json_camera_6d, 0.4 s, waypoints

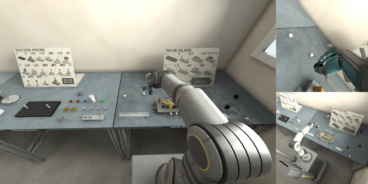R 80 -3 648, 0 71 70, -13 -70 70, 16, tips 13 25 104, 18 54 105, 3 54 105. Base. Camera 551, 0 -72 -69
{"arm": {"position": [0.080, -0.003, 0.648], "rotation": [-0.991, 0.091, -0.096, -0.132, -0.698, 0.703], "gripper": 0.016, "thumb": [0.013, 0.025, 0.104], "index": [0.018, 0.054, 0.105], "middle": [0.003, 0.054, 0.105]}, "base": [0.000, 0.000, 0.000]}

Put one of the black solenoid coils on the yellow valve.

{"arm": {"position": [0.182, 0.016, 0.610], "rotation": [-0.999, 0.032, -0.031, -0.044, -0.695, 0.717], "gripper": 0.001, "thumb": [0.014, 0.036, 0.101], "index": [0.017, 0.046, 0.103], "middle": [0.003, 0.051, 0.104]}, "base": [0.000, 0.000, 0.000]}
